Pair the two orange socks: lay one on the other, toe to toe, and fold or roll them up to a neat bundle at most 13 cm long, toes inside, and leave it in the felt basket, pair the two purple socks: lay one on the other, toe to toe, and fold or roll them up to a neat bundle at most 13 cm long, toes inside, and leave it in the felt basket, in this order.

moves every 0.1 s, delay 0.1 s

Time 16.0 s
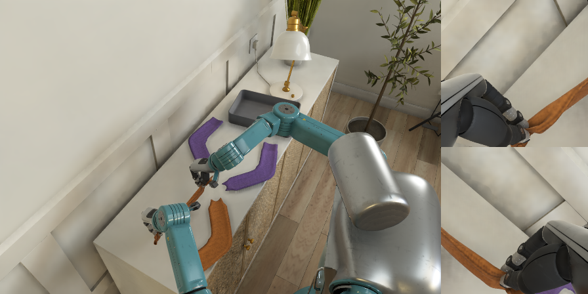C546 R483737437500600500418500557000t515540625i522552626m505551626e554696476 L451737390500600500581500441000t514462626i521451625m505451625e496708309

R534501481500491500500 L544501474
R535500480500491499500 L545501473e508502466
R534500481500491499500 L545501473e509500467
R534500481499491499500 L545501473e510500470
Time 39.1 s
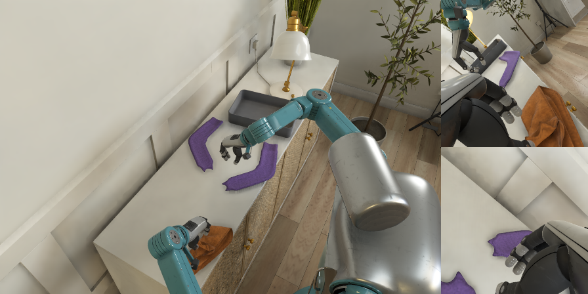C546 R509738467500600500420500560023t515528625i521566625m504566625e587698498 L482745389507599511451513414037t515479624i521427625m504426625e499719306

L502494509493500504500
L501498503
hold
hold
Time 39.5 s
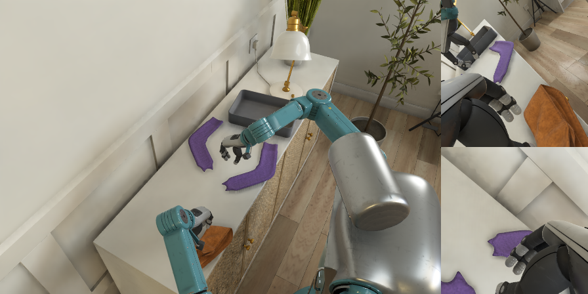C546 R509738467500600500420500560023t515528625i521566625m504566625e587698498 L483742393500600500451500413043t515482624i521424625m504424625e497713312

hold
hold
L508502506500503500500
L518505513499507500500
L528508520499511501500
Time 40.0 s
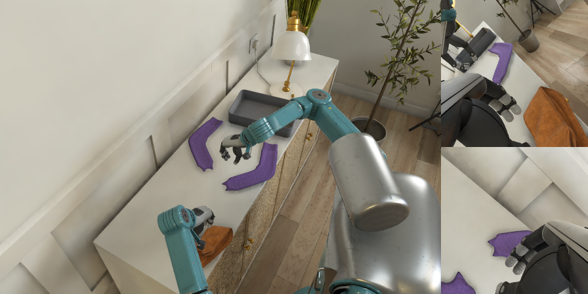C546 R509738467500600500420500560023t515528625i521566625m504566625e587698498 L485743394500600500448500414043t515482624i521424625m504424625e497713312

L533511524499513501500t500502500i500498500m500498500
L529519521499512500500t500504500i500496500m500496500
L521527514499508500500t500502500i500498500m500498500
L511529507500504500500t500505500i500495500m500495500
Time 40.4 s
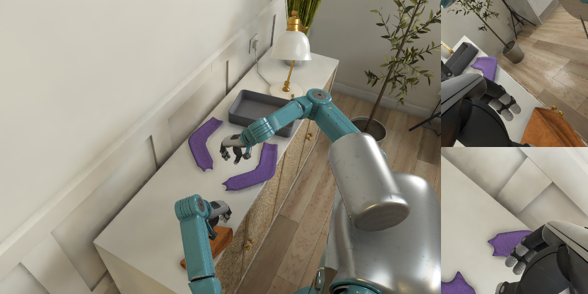C546 R509738467500600500420500560023t515528625i521566625m504566625e587698498 L498749403499600498435498424048t515484624i521421625m504421625e498716321

L503527502
L500523500t500504500
L500517500
L500509500
